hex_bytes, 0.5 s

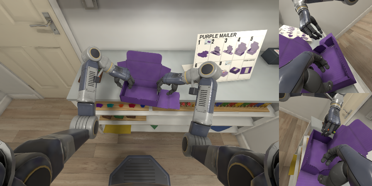R 131 511 367, -18 98 0, -88 -16 45, 32, tips 15 22 124, 25 68 126, 6 69 125, -10 40 60, -21 39 54. L -80 524 411, 7 100 4, -100 7 3, 31, tips 15 -24 124, 24 -70 125, 6 -70 125, -10 -40 66, -21 -39 60. Base. Head 0 55. Camera 1415, 0 82 57, 100 0 0

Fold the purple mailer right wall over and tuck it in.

7B65C877B52B632AF881E8008158017FF83C7FF8008297FF8017FE80C7FA80182B7E468580076884457FAD1800800800800800800800800800800800800800800800800800800800800
